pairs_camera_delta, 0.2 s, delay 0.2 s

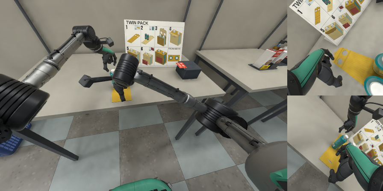R -109 -10 448, -6 65 76, -36 -72 59, 35, tips 16 13 112, 15 83 117, 6 43 74, -10 40 66, -21 40 59. L -199 -173 589, -4 73 68, -32 64 -70, 40, tips 16 -8 120, 15 -83 116, 6 -43 75, -10 -40 66, -22 -39 60. Base. Head -12 32. Camera 374, 5 -70 -72

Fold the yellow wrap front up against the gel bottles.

R: position x=-12 y=+20 z=+27 rotation rx=+0.2 ry=-0.1 rz=+0.2 grip=-17 thumb thumb_x=+2 thumb_y=+10 thumb_z=-6 index index_x=+2 index_y=-12 index_z=-10 middle middle_x=+0 middle_y=+1 middle_z=+0 ring ring_x=+0 ring_y=+0 ring_z=+0 little little_x=+0 little_y=+0 little_z=+0 | L: position x=+5 y=+25 z=+29 rotation rx=+0.1 ry=+0.0 rz=+0.0 grip=-6 thumb thumb_x=+0 thumb_y=-5 thumb_z=-9 index index_x=+0 index_y=+3 index_z=-6 middle middle_x=+0 middle_y=+0 middle_z=+0 ring ring_x=+0 ring_y=+0 ring_z=+0 little little_x=+0 little_y=+0 little_z=+1 | base forward=+0 left=+0 turn_left=+0.0
